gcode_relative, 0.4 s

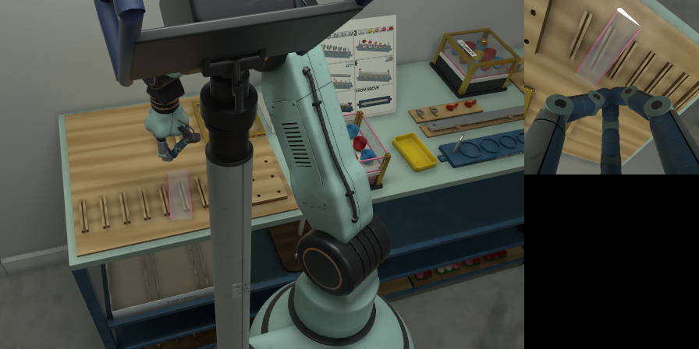R 411 211 179, -1 1 -100, 2 100 1, 0, tips 0 -7 145, 5 2 146, -6 2 146. Base. Camera -389 317 1030, 60 -26 -75, -32 -94 7

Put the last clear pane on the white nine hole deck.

G91 G1 X0.1 Y-0.3 Z0.2 A0.3 B-0.2 C0.1 S0.0
M100 (thumb) 0.0 10.6 -6.1
M100 (index) -15.1 -9.1 -9.8
M100 (middle) 13.6 -7.3 -9.5
M100 (base) 0.0 0.3 0.0
